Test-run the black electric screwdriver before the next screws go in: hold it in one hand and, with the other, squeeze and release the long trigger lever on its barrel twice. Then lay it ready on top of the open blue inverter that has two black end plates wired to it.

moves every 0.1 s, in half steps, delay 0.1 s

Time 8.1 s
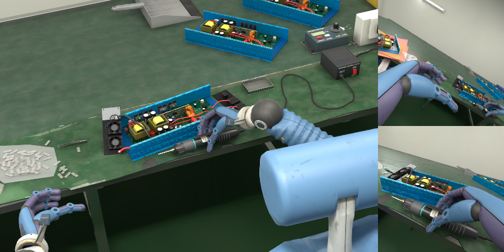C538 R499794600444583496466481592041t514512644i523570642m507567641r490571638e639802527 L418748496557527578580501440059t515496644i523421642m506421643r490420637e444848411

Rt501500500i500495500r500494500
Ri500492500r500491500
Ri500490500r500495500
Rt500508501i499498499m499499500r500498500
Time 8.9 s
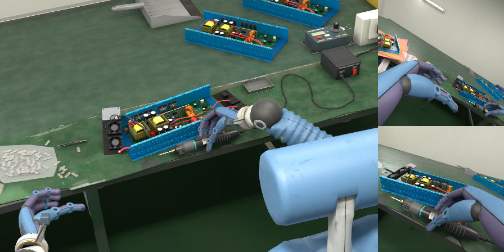C538 R499794600444583496465482592034t515515645i523565642m506564642r490562638e638802527 L418748496557527578580501440059t515496644i523421642m506421643r490420637e444848411

Ri500495499
Rt499508501
hold
Rt499510501i499494498r500497499
hold
Rt499512500i499492497m500498499
hold
Rt499514501
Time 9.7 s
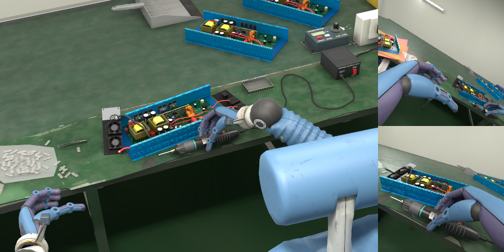C538 R499794600444583495466482592033t515516645i523564642m506564642r490562638e638802528 L418748496557527578580501440059t515496644i523421642m506421643r490420637e444848411

hold
Rt499516500i499490497m500497498r500497499
hold
Rt499518500i499489497m500496499r500496499 L502496500
R498496500 L510494512501502504500
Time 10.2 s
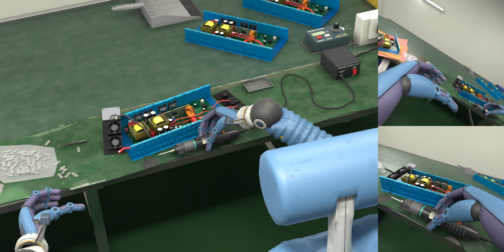C538 R499794600444583495466482592032t515517645i523564642m506564641r490562638e638802527 L418748496557527578580501440059t515496644i523421642m506421643r490420637e444848411

R500486500t499520500i499488496m500496498 L518490529504504509500
R500466498 L528484547505506515500
R501444494t500521500i499487495m500494497r500494498 L537478562505508522500
R504426491t501522500 L546474576508510526500
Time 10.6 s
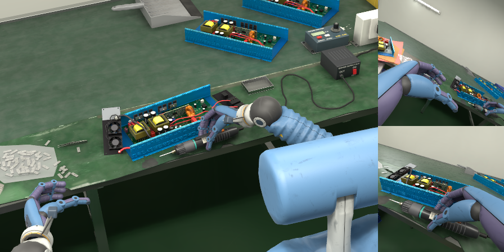C538 R499790600444583494465483592030t514518645i523563642m506565642r489563638e638799530 L422746504558530576578509438059t515496644i523421642m506421643r490420637e443846416

R506416493498500502500t502523500i498487496m500493497e487470522 L552474586510510529500e501486551
R504412501492502500500t502524500r501493497e477468528 L554472590510510529500e500484555
R502412509485506501500t502525499i498486495m500492496 L555472590509510531500e496480554
R500416520477510501500t502526499i498485495 L554472590509510531500e492478554
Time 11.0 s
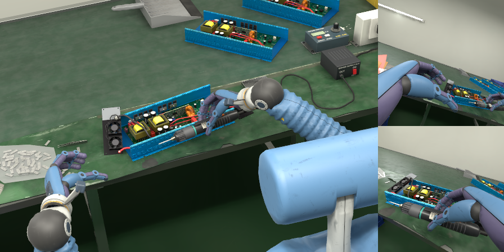C538 R499774599444582491466487593030t514519645i523563642m506565642r489563638e634791535 L433741523557537574568529433059t515496644i523421642m506421643r490420637e441842427

R498424528470512504500 L554472590510512529500e492476554
R497436532467514503500t502529498i498484494m500491496 L553474592510512529500e492474556
R496444534467516503500 L555472590511510531500e494470556
R498448536467516503500t502530498i498483493 L555472590511510531500
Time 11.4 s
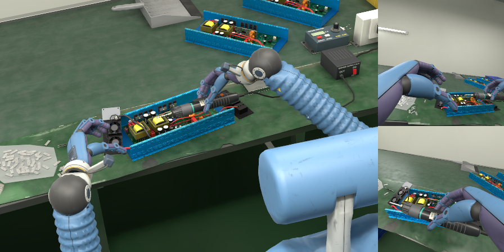C538 R499760605441578479475508597029t514519645i523563642m506565642r490563638e625783542 L444737543554545572554547430059t515496644i523421642m506421643r490420637e438835440

R498448534467516503500 L555472590510512529500
R498450534467514501500 L555472590510512529500
R497450532469514501500 L555472590509510531500
R497448532469516503500 L555472590509510531500
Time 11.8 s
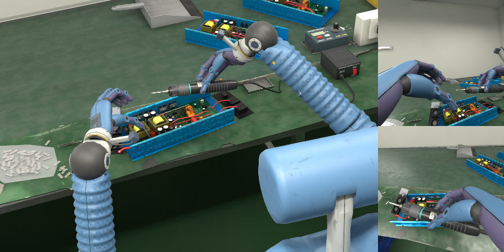C538 R498749612437570466485532594029t514519645i523563642m506565642r490563638e617773546 L456732563549552570535562430059t515496644i523421642m506421643r490420637e435826452

R499450533467516503500 L555472590510512529500
R499452533469514501500 L555472590512512529500e501452560
R498456528471512502500 L555472590512510529500e503450560
R497462522477512501500 L555472590510510529500e502444562
